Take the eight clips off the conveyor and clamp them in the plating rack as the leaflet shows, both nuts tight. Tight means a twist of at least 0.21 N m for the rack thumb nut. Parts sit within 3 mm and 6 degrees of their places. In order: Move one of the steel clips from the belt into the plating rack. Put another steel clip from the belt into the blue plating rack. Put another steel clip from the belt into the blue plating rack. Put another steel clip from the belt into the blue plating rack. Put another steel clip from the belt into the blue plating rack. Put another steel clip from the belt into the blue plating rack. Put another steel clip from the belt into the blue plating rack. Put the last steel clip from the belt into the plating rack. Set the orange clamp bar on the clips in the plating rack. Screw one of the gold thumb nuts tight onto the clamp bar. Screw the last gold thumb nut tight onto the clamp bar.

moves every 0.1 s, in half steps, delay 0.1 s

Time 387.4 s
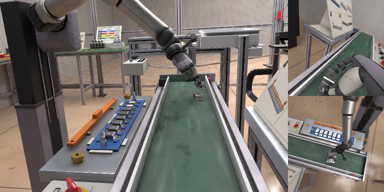C515 R542544452548588499498500400031t513510605i512570605m505538553r491536547e461462473

R499496502500498500500
hold
hold
hold
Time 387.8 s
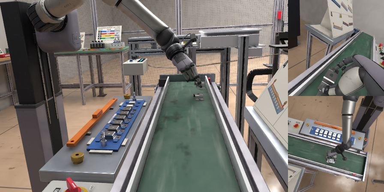C515 R542544452548588500499500400031t513510605i512570605m505538553r491536547e461462472

R499498502
hold
hold
hold
R499498502500502500500
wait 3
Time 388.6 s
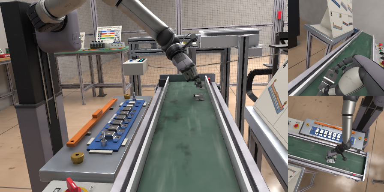C515 R542544452548588499499500400031t513510605i512570605m505538553r491536547e461462472

R497496503
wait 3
R499498502498498501500
R499498502499496502500
hold
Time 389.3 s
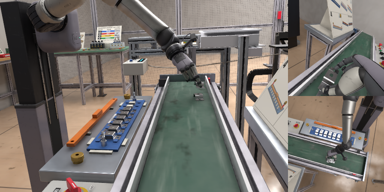C515 R542544452548588499499500400031t513510605i512570605m505538553r491536547e461462472

hold
hold
R499496502499502498500
hold
hold
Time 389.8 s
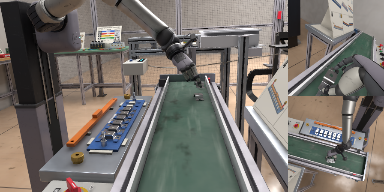C515 R542544452548588499500500400031t513510605i512570605m505538553r491536547e461462472

hold
R499498502502496499500
R499498504502494499500
hold
hold
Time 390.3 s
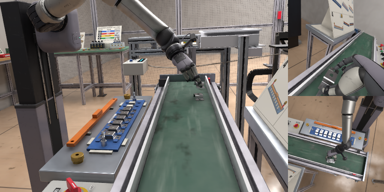C515 R542544453548588501501500400031t513510605i512570605m505538553r491536547e460461472

hold
R499496502499498498500
hold
R496498501498498501500
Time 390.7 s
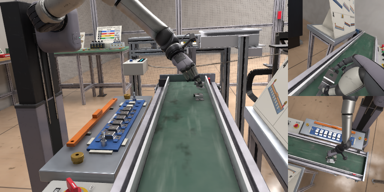C515 R542544453548588501503500400031t513510605i512570605m505538553r491536547e460461472

hold
hold
hold
R501496502500504500500
R501496502500508500500
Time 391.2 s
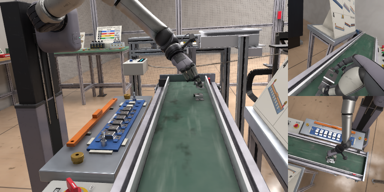C515 R542544452548588501503500400031t513510605i512570605m505538553r491536547e460461472

hold
hold
hold
hold
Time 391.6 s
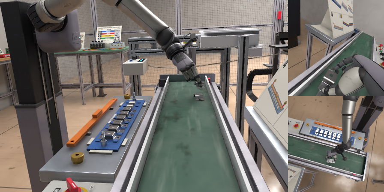C515 R542544452548588500500500400031t513510605i512570605m505538553r491536547e461462472

R499498502499498498500
hold
hold
R497498503500500500500
hold
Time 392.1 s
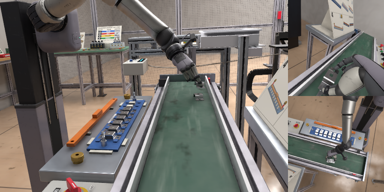C515 R542544452548588500501500400031t513510605i512570605m505538553r491536547e461461472

hold
R499496502
R499496502500498500500
hold
R499498502500498500500
hold
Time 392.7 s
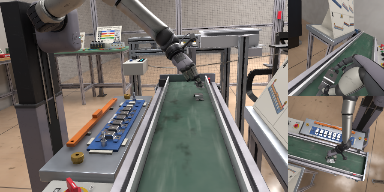C515 R542544452548588501501500400031t513510605i512570605m505538553r491536547e460461472

hold
R497498503500504500500
R497498503500506500500
hold
hold
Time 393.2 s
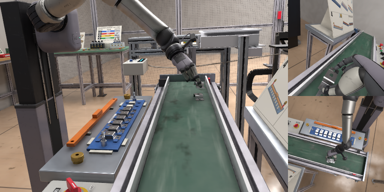C515 R542544452548588500499500400031t513510605i512570605m505538553r491536547e461461472

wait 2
R501496502500498500500
hold
R499496502500498500500
hold
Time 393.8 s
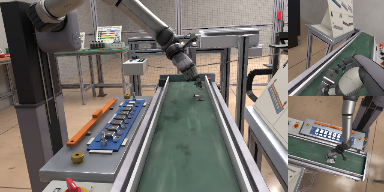C515 R542544452548588500500500400031t513510605i512570605m505538553r491536547e461462472

hold
R499498502
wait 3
R498498501498502501500
hold
hold
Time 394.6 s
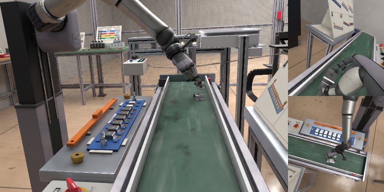C515 R542544452548588500500500400031t513510605i512570605m505538553r491536547e461462472

hold
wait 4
R497496505501500498500
hold
hold
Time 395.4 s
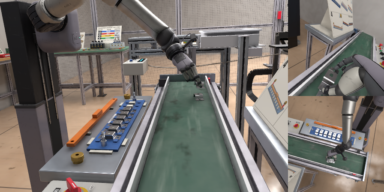C515 R542544452548588500499500400031t513510605i512570605m505538553r491536547e461462472

R499498502
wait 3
R499498502498498501500
hold
hold
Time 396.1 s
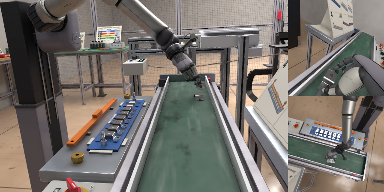C515 R542544452548588500500500400031t513510605i512570605m505538553r491536547e461461472

R499496502500502500500
R499496502501504502500
hold
hold
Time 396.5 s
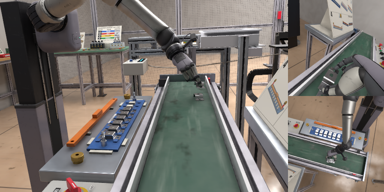C515 R542544452548588499499500400031t513510605i512570605m505538553r491536547e461462472

hold
R499498502499500498500
R498498501499498498500
hold
hold
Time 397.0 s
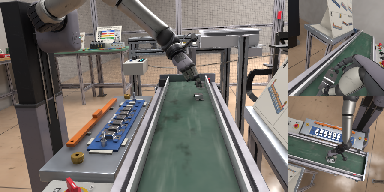C515 R542544452548588499499500400031t513510605i512570605m505538553r491536547e461462473

hold
hold
R497496505500502500500
hold
hold
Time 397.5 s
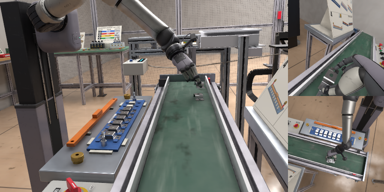C515 R542544452548588499499500400031t513510605i512570605m505538553r491536547e461462472

R499498502
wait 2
R499498502500496500500
R499498502498492501500
hold
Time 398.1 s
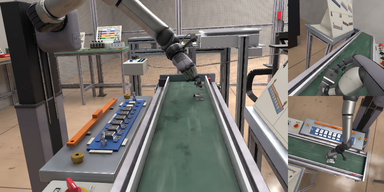C515 R542544452548588500500500400031t513510605i512570605m505538553r491536547e461462472

hold
hold
R499494502500504500500
R499492502502506499500
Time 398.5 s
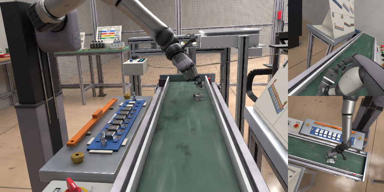C515 R542544452548588500502499400031t513510605i512570605m505538553r491536547e461461472

R499494502502506499500
R499500502499506498500
hold
hold
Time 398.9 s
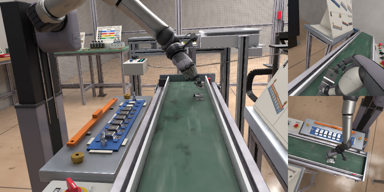C515 R542544452548588499498500400031t513510605i512570605m505538553r491536547e461461472

R499498502500500500500
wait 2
R498498501500498500500
R498498501500496500500
hold
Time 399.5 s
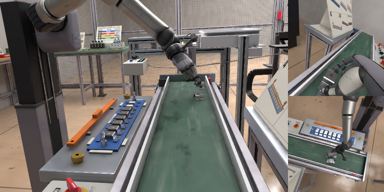C515 R542544452548588499498500400031t513510605i512570605m505538553r491536547e461462473

R497496503
hold
hold
hold
hold
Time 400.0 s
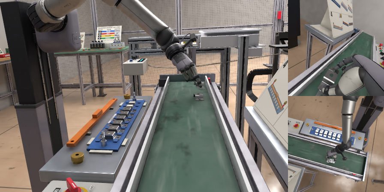C515 R542544452548588500499500400031t513510605i512570605m505538553r491536547e461461472

R499498504
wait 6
R499498502498500501500
R501498502499502502500
hold
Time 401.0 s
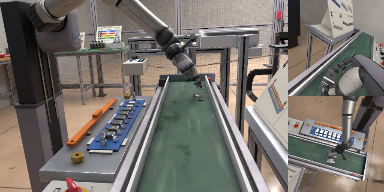C515 R542544453548588500499500400031t513510605i512570605m505538553r491536547e461462472

R499496502500502500500
hold
hold
hold
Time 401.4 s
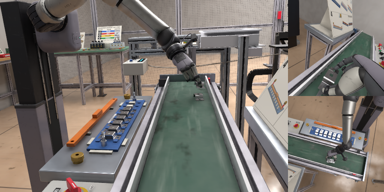C515 R542544453547588499498500400031t513510605i512570605m505538553r491536547e461462473

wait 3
R498498501500498500500
hold
R498498501499498498500
hold
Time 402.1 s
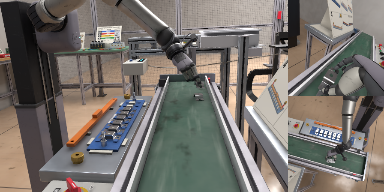C515 R542544452548588499499500400031t513510605i512570605m505538553r491536547e461462472

hold
hold
hold
R499496504
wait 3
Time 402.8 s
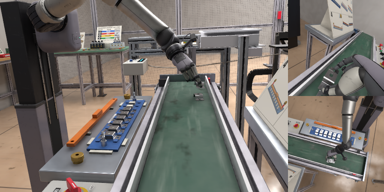C515 R542544452548588499499500400031t513510605i512570605m505538553r491536547e461462472

hold
R497498503501498502500
hold
hold
hold
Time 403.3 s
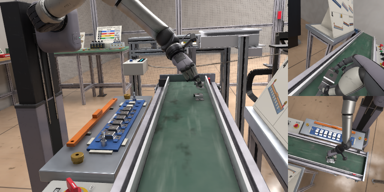C515 R542544452547588500500500400031t513510605i512570605m505538553r491536547e461461472

hold
R499498502499502498500
hold
hold
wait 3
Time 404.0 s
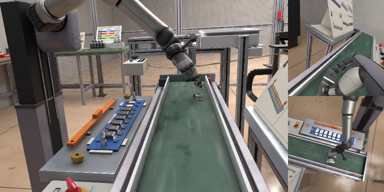C515 R542544452548588500500500400031t513510605i512570605m505538553r491536547e461462472

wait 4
R499494502500498500500
R499492502500494500500
R499494502500494500500
R499498502500494500500
R499500502
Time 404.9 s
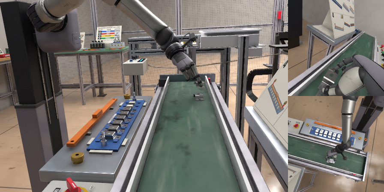C515 R542544453548588501503500400031t513510605i512570605m505538553r491536547e460461472

R499500502
hold
hold
hold
R499494502500504500500
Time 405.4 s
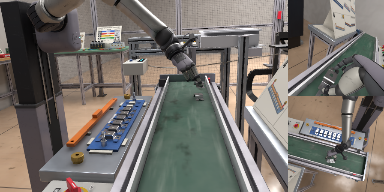C515 R542544453548588502504500400031t513510605i512570605m505538553r491536547e460461472

R499492502500508500500
R499496502500510500500
R499500502500510500500
R499502502
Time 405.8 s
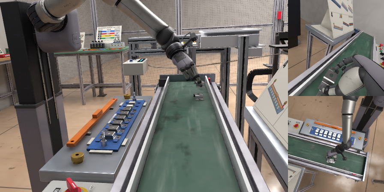C515 R542544452548588500499500400031t513510605i512570605m505538553r491536547e461461472

hold
hold
hold
R496498501498496501500
R496498501498494501500
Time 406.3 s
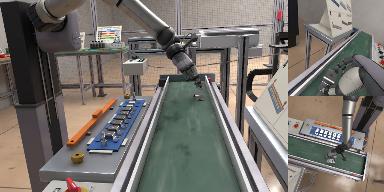C515 R542544452548588499497500400031t513510605i512570605m505538553r491536547e461462473

hold
hold
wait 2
R501496504499500498500
hold
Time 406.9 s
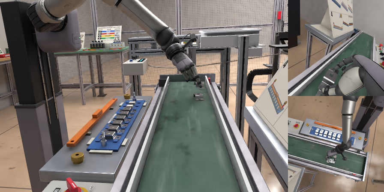C515 R542544452548588500500500400031t513510605i512570605m505538553r491536547e461461472

hold
hold
R497498503
hold
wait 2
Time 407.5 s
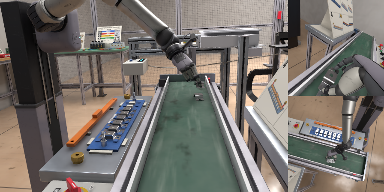C515 R542544452548588500500500400031t513510605i512570605m505538553r491536547e461461472

hold
hold
R499498502
hold
hold
R499498502500498500500
R499498502501494502500
Re499494502
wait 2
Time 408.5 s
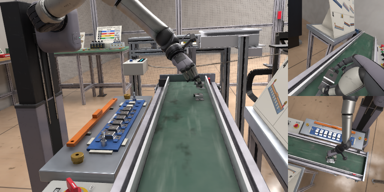C515 R542544452547588501502500400031t513510605i512570605m505538553r491536547e461461472

hold
hold
R499494502499502498500
R499492502499506498500
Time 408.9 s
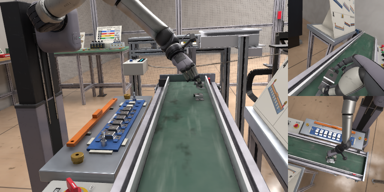C515 R542544452547588501502500400031t513510605i512570605m505538553r491536547e461461473

R499494502
R499500502500506500500
hold
hold
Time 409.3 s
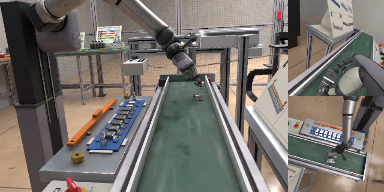C515 R542544452548588500499500400031t513510605i512570605m505538553r491536547e461461473

hold
hold
R499496502500498500500
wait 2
R499498502
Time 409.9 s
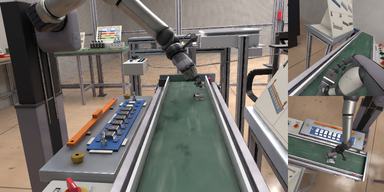C515 R542544452548588500499500400031t513510605i512570605m505538553r491536547e461461473

hold
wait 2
R499498502498500499500
hold
hold
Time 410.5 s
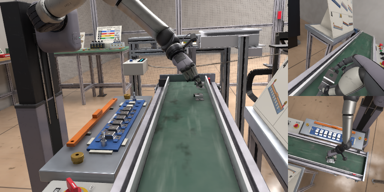C515 R542544452548588499499500400031t513510605i512570605m505538553r491536547e461461473

R499498502500500500500
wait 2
R496496501
hold
R497496503500498500500
hold
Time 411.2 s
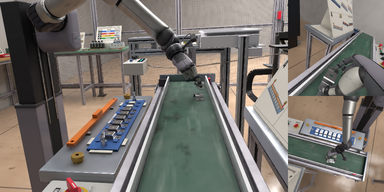C515 R542544452548588499499500400031t513510605i512570605m505538553r491536547e461461473

hold
hold
R499498502500502500500
R499498502500504500500
R499498502
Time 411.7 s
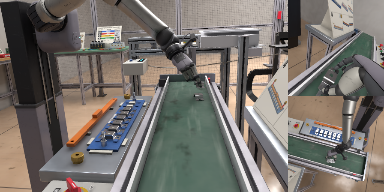C515 R542544452548588500500500400031t513510605i512570605m505538553r491536547e461461473

hold
hold
R499496502500498500500
R499496502500494500500
hold
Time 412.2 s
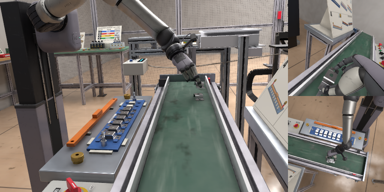C515 R542544452548588499499500400031t513510605i512570605m505538553r491536547e461461473

R499498502
hold
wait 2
R499496502500502500500
R499496502500504500500
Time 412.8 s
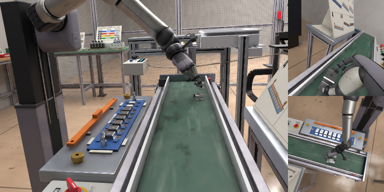C515 R542544452548588500501500400031t513510605i512570605m505538553r491536547e461461473

hold
hold
hold
hold
R497498503499502498500
